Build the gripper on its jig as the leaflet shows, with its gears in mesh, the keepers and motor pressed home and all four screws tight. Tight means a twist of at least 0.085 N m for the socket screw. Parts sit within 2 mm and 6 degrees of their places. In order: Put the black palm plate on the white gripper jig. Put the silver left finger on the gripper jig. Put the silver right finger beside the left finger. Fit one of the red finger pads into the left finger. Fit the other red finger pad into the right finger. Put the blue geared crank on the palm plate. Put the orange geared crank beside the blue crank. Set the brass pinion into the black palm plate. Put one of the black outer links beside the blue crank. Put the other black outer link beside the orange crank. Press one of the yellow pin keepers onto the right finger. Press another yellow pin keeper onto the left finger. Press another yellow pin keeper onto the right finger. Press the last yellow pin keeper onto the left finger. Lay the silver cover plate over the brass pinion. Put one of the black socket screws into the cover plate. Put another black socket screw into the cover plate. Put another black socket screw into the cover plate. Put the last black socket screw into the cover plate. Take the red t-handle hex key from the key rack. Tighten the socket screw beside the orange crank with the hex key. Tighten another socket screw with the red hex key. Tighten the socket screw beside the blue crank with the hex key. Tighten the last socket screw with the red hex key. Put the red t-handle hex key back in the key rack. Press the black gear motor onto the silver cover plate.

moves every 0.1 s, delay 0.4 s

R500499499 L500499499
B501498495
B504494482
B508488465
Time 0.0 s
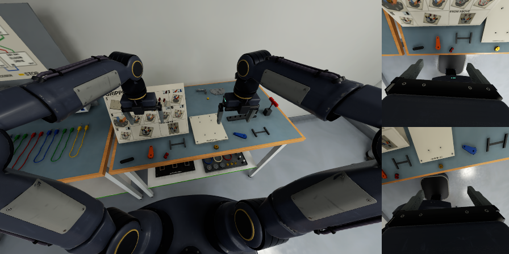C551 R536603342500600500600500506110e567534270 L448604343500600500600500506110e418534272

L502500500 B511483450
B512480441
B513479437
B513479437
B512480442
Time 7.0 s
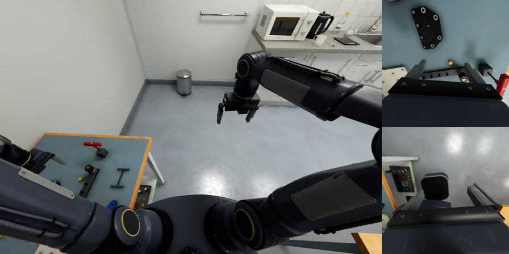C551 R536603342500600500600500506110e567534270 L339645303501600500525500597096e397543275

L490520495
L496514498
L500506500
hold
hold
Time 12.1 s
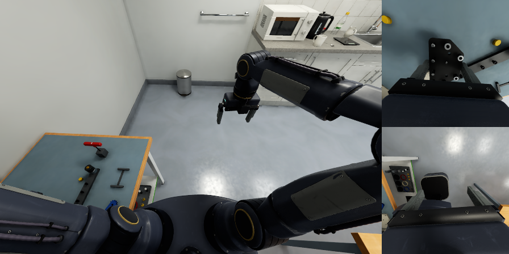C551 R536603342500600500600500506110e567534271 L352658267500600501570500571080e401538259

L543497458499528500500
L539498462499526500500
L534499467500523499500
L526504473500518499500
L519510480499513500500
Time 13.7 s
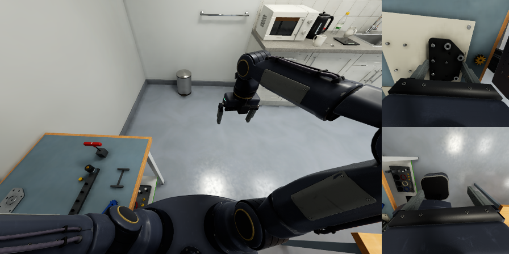C551 R536603342500600500600500506110e567534271 L388662230500600500600500493080e416532246

hold
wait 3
L501502500
L501504500500499500500
L501504500
L500503500
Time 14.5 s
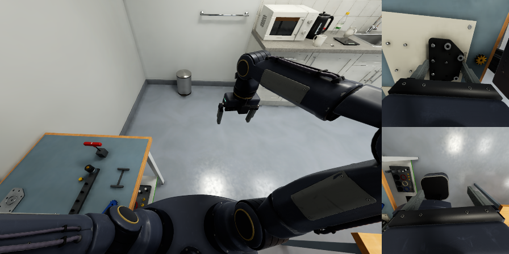C551 R536603342500600500600500506110e567534271 L388663230500600500600500493080e415532247

L500504500
L501505499
L500503499e488505512
hold
hold
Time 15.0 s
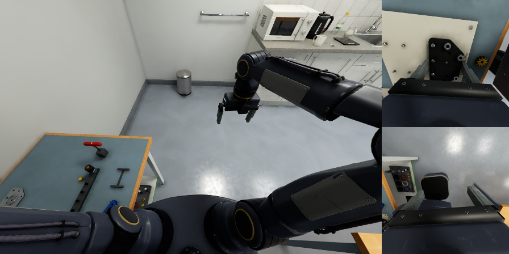C551 R536603342500600500600500506110e567534271 L388665230500600500600500494080e409534252

hold
L501501499500500500510
L501501500500500500508
hold
hold
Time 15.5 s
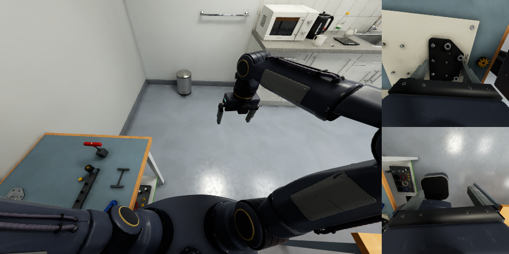C551 R536603342500600500600500506110e567534271 L388666230500600500600500493080e406535255

hold
hold
hold
L500499499
hold
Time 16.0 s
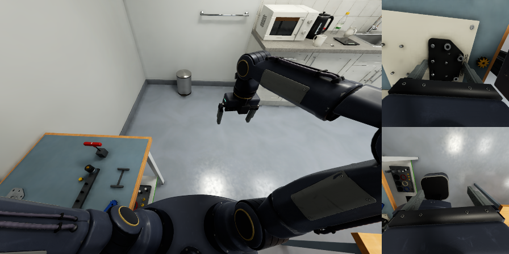C551 R536603342500600500600500506110e567534271 L388666230500600500600500493088e406536255

hold
hold
L501494501
L501489501
L501487499
L497483498500498500460
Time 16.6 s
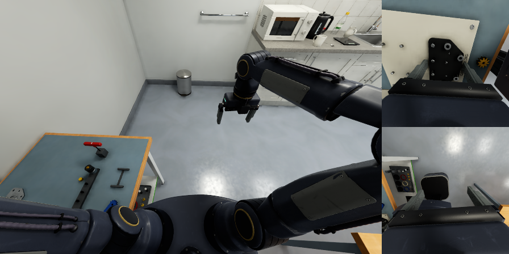C551 R536603342500600500600500506110e567534271 L388666230500600500600500493088e406535255

L492477500500494500460
L480478503499484500460
L464486506499471500500
L450496509500460500460
L442500511501453500467
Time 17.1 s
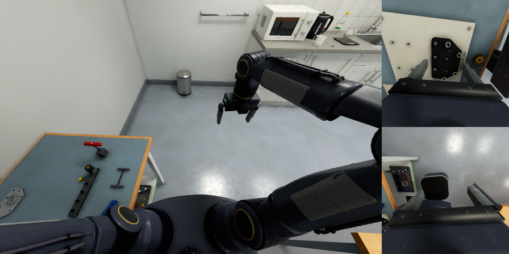C551 R536603342500600500600500506110e567534271 L387658231500600500600500497088e424531240

L438500511501450500500
L436499511500448501500
L437500511500449501500
L438500511501450501500
L437500511501448501500
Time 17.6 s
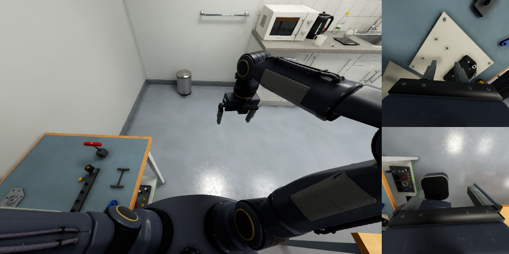C551 R536603342500600500600500506110e567534271 L363654235500600499581500558037e412533249

L437499511500448501500
L436499510500448501500
L436499510500448501500
L439499509500450501500
L443499509500454501500
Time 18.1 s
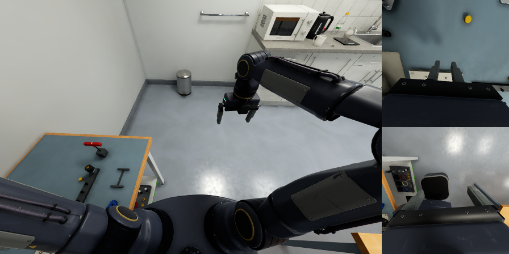C551 R536603342500600500600500506110e567534271 L326654243501600500489500599028e384552271

L449499507500458501500
L455500506500463501500
L463502504500470501500
L471507503501476501500
L482511501501484501500
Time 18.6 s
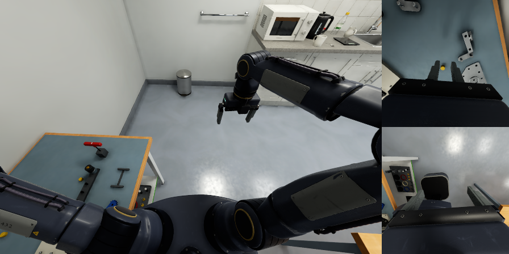C551 R536603342500600500600500506110e567534271 L294654250501600499415501553028e366578274

L491512500500491501500
L496508499500496501500
L499503499
hold
hold
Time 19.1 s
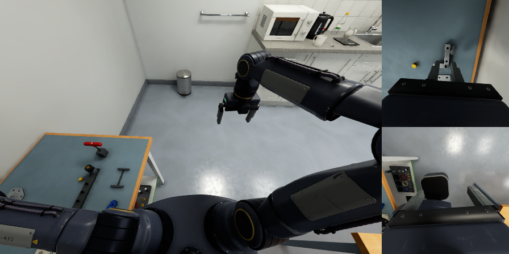C551 R536603342500600500600500506110e567534271 L280659253501600500402501517028e357596264

hold
hold
hold
L502497499
hold
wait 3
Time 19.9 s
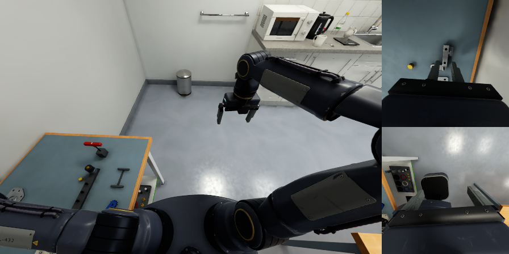C551 R536603342500600500600500506110e567534271 L280660252501600500401501516028e357597263

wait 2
L501509499
L502519498
L502520499
L501514500
L501508499
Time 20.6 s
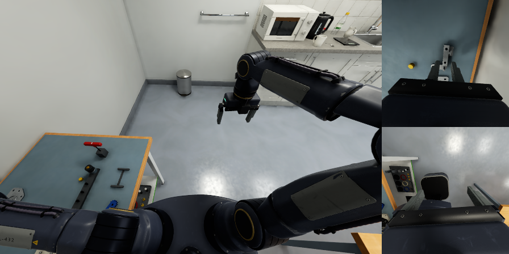C551 R536603342500600500600500506110e567534271 L280661252500600500401500516028e357597264

hold
hold
L501498500500500501472
hold
hold
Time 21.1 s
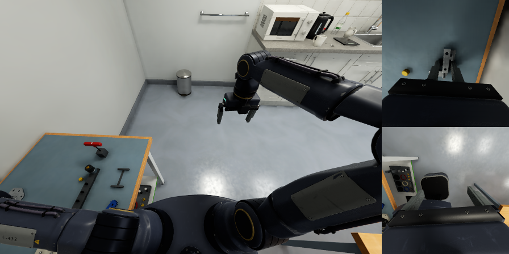C551 R536603342500600500600500506110e567534271 L280669252501600500401501516028e357600264

hold
hold
hold
hold
hold
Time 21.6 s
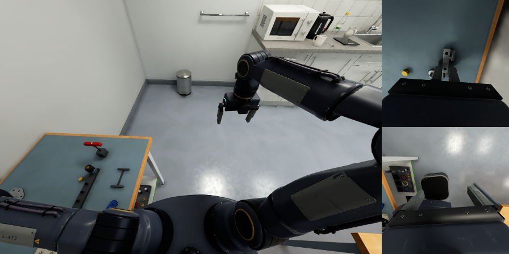C551 R536603342500600500600500506110e567534271 L280668252500600500401500516014e357599265

L504488498500501500500
L508478497500504500500
L520476493500510500500
L532480489500516500500e516460523
L542485485500521500500
L551491482500526500500
L558495479500529499500
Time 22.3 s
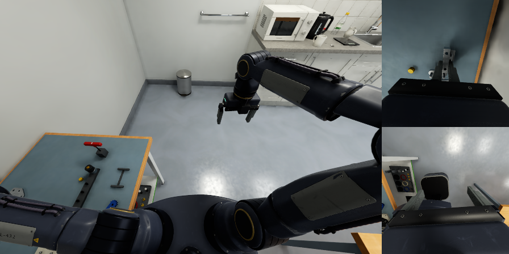C551 R536603342500600500600500506110e567534271 L284662251500600500403500524014e360591269

L563496478499532499500
L563497478499532499500
L564497478500533499500
L563497478500533499500
L562496479500532500500
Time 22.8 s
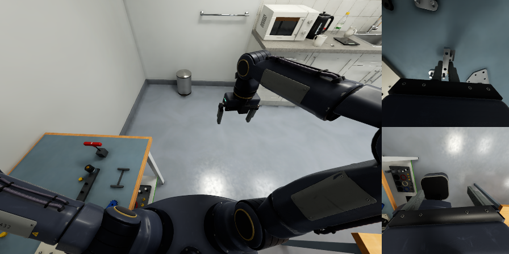C551 R536603342500600500600500506110e567534271 L311657241500600500425499566014e373565274

L560497479500530500500
L554497480500527499500
L547500483500524499500
L537506486500520500500
L526511490500514500500
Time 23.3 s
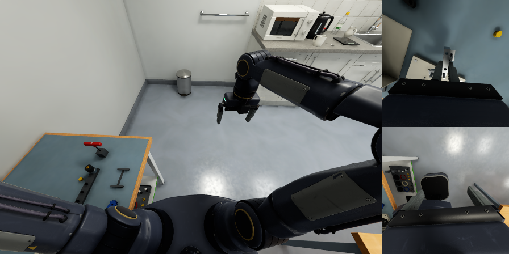C551 R536603342500600500600500506110e567534271 L344656229500600501475499597014e390545263

L513512495500507500500
L504511498
hold
hold
hold
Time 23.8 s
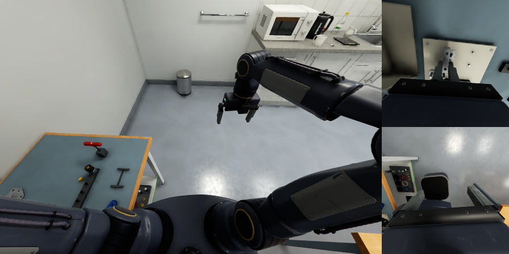C551 R536603342500600500600500506110e567534271 L361660223500600501507499600014e396541257

L501499499
hold
hold
hold
hold
hold
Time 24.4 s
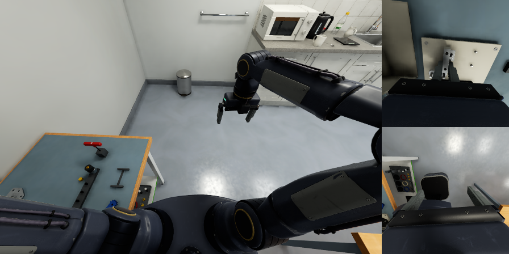C551 R536603342500600500600500506110e567534271 L361662223500600501507499600014e394542257

hold
L500500500
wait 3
L500502499499500500500
L500504499
L500504500
L501503500
L501504500
L501505499
L500503499
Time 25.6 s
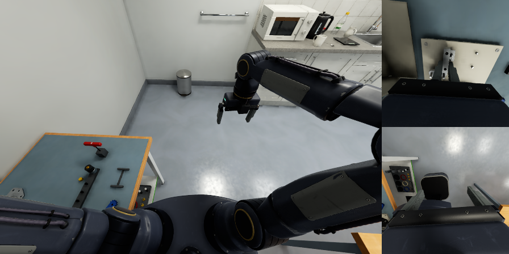C551 R536603342500600500600500506110e567534271 L361664223500600500507500600014e393543258

hold
hold
L500500500500500500510
L501500500500500500508
hold
hold
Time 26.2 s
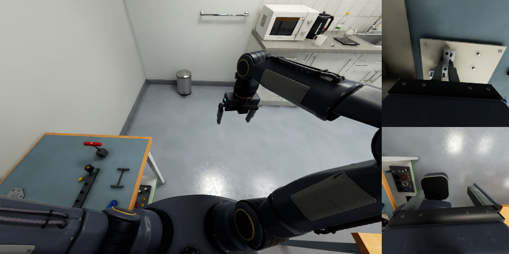C551 R536603342500600500600500506110e567534271 L361665223500600500507500600014e391544258

hold
L500500499
hold
hold
hold
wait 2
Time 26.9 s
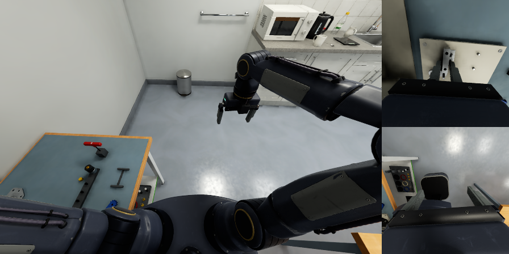C551 R536603342500600500600500506110e567534271 L361665223500600500507500600022e391544258

L501490500
L499479500500500500507
L492474502500497500500
L482474505500494500500
L464483510500488500500e492505512
L448493514500483500500
L439499518500480500500
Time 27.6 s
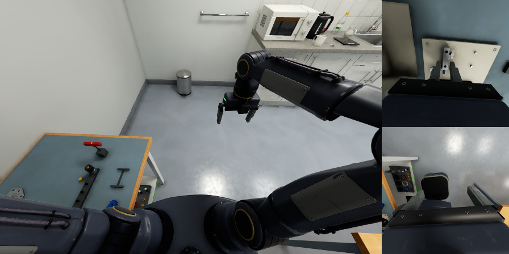C551 R536603342500600500600500506110e567534271 L359658223500600500505500600027e397540257

L438500518500479500500
L439500518500480500500
L438500516500479501500
L437500507500477501500
L441499494501477501500
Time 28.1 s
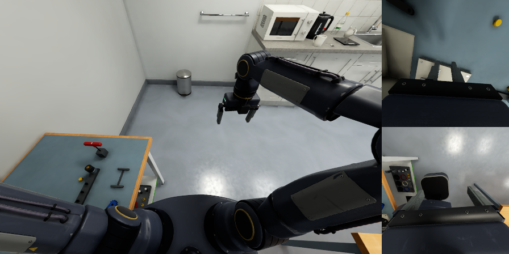C551 R536603342500600500600500506110e567534271 L333654231501600499475501597029e385550267

L456500471501479501500
L472500449500482502500
L486499438500485502500
L495500441501489501500
L498505451500492501500
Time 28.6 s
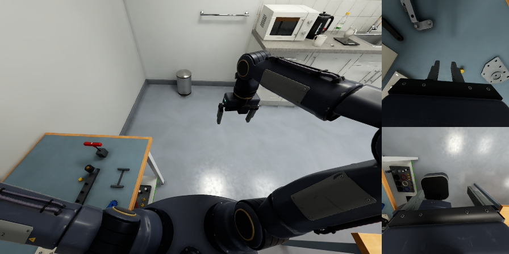C551 R536603342500600500600500506110e567534271 L302654232501600500439501579029e367572267

L499510461500493501500
L500513477
L501512490
L501506497
hold
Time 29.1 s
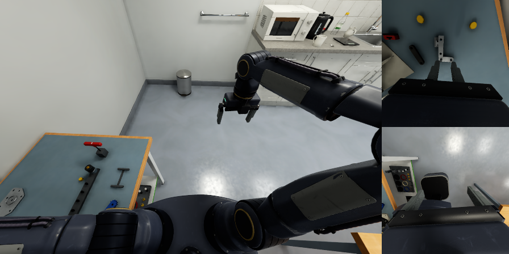C551 R536603342500600500600500506110e567534271 L296657205500600500424500565029e360584248

L501500499500499500500
hold
L501499500
hold
hold
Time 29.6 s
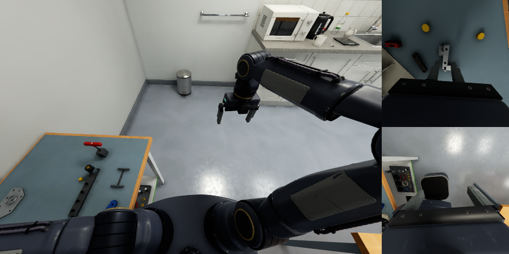C551 R536603342500600500600500506110e567534271 L296660202500600500423500564029e359587246

hold
L501498500
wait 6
L501510500
L501519499
L501520499500501500500e496513502
L501514499
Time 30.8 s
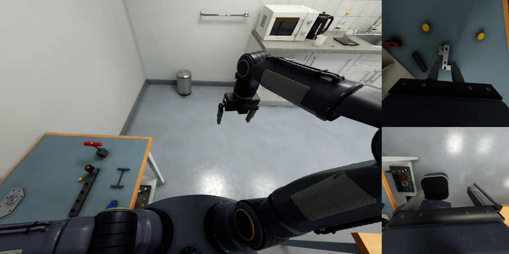C551 R536603342500600500600500506110e567534271 L296660202500600500423500563029e359586246

L501508500
hold
hold
L501499500500500500471
hold
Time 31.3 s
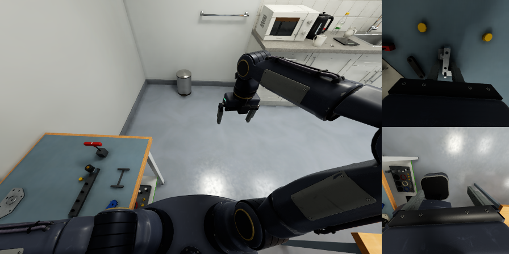C551 R536603342500600500600500506110e567534271 L297668202500600500423500564029e358591247

hold
hold
hold
hold
hold
hold
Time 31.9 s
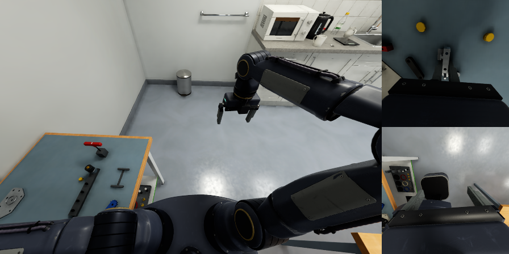C551 R536603342500600500600500506110e567534271 L297668202500600500423500564014e358591247

L501488501
L501478505500502500500
L504474519500510500500
L510478533500519500500
L525485538500523500500
L543493537500524500500
L554496532500522500500
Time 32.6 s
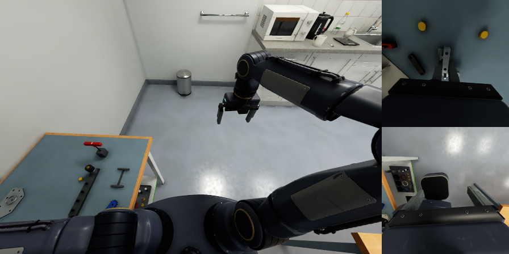C551 R536603342500600500600500506110e567534271 L297662206500600500427500569014e359586250

L556497526500519499500
L558497525500518499500
L559497524500518499500
L558497523500518499500
L558497524500518499500
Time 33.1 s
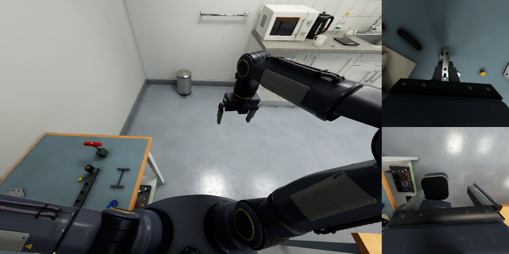C551 R536603342500600500600500506110e567534271 L319658224499600500461500592014e374561265

L554498522500516499500
L548500520500515499500
L538505516500512499500
L529509512500509500500
L516512506500505500500
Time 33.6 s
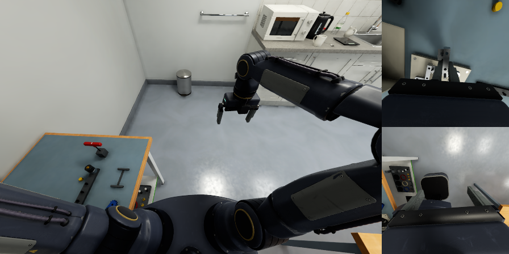C551 R536603342500600500600500506110e567534271 L350657236500600500493500600014e396541262

L507512502
L502507499
hold
hold
hold
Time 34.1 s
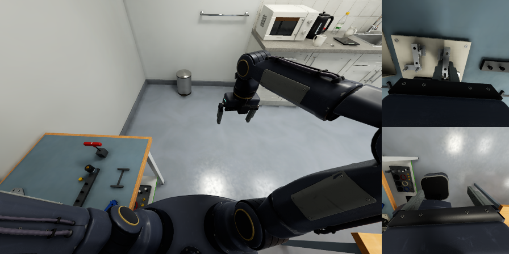C551 R536603342500600500600500506110e567534271 L363662242500600500508500600014e402538259

L500500500
hold
hold
hold
hold
hold
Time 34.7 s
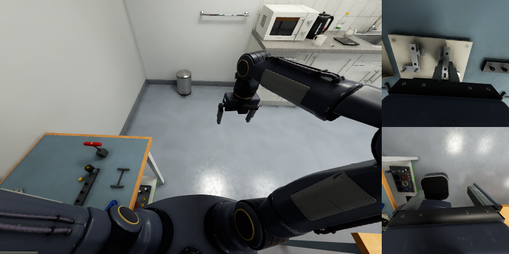C551 R536603342500600500600500506110e567534271 L363663242500600500508500600014e401538259

hold
hold
L500500498
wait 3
L500501499
L500503499
L500503499
L501503499
L501504499
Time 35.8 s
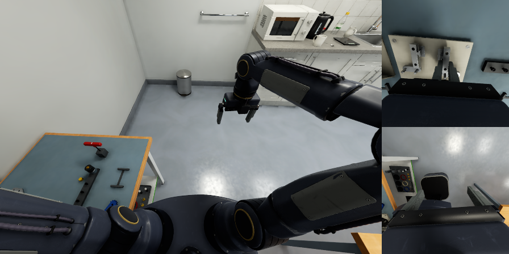C551 R536603342500600500600500506110e567534271 L363663241500600500508500600014e400538260

L501506498e492505507
Le494505507
L500501498500500500500
hold
hold
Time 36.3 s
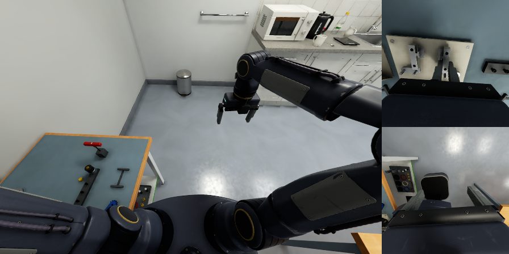C551 R536603342500600500600500506110e567534271 L362665241500600500508500600014e398540261

L500496498
L500492498
L501491498
L501492498
hold
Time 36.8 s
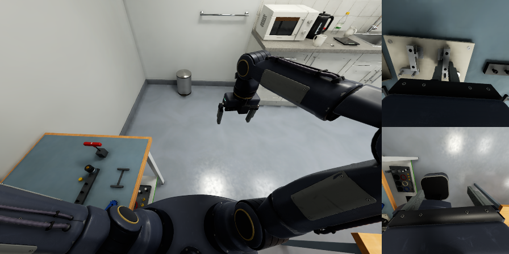C551 R536603342500600500600500506110e567534271 L362665241500600500508500600014e398540262

L500498499
hold
hold
hold
hold
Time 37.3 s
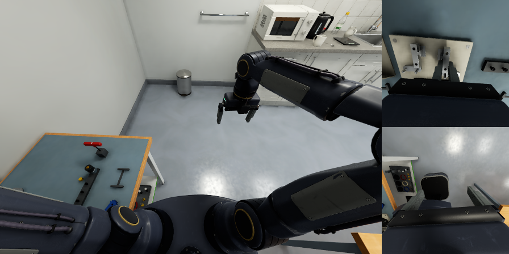C551 R536603342500600500600500506110e567534271 L362662241501600500508500600014e401538260

hold
L501501501
L501504501
L501504501
L501503500
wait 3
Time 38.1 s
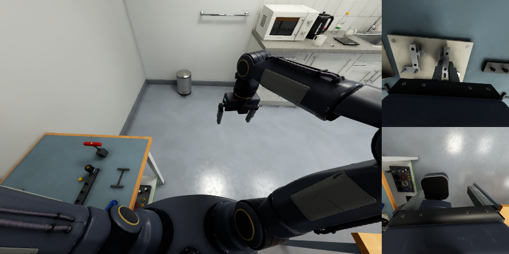C551 R536603342500600500600500506110e567534271 L363663241501600500507500600014e400539261

L500503500
L500505499500500499500
L501503499
hold
hold
L501500499500500500510
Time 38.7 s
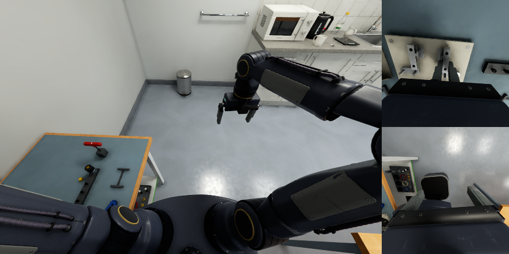C551 R536603342500600500600500506110e567534271 L363665241501600500508500600014e398540262

L501500499500500500508
hold
hold
hold
hold
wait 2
